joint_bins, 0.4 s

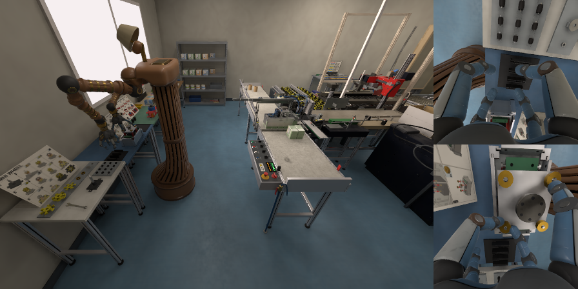R joints 18 75 -110 114 73 -82 -36, 443 46 179, -8 -8 -99, -73 68 0, 18, tips 0 -18 177, 118 0 176, 6 19 178, -116 0 177. L joints 61 113 -147 137 59 -36 -48, 387 388 195, 0 0 -100, 61 79 0, 66, tips 0 42 179, 43 0 179, 0 -43 179, -43 0 179. Torso joints 527. Base. Camera -602 1650 1101, -1 -82 -58, -100 1 0

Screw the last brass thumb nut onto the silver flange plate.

136 119 134 128 126 125 177 2 128 127 128 127 128 129 125 129 129 128 128 128 128 128 128 128 128 128 128 85 128 128 128 128 128 128 128 128 128 128 128 128 128 128 128 128
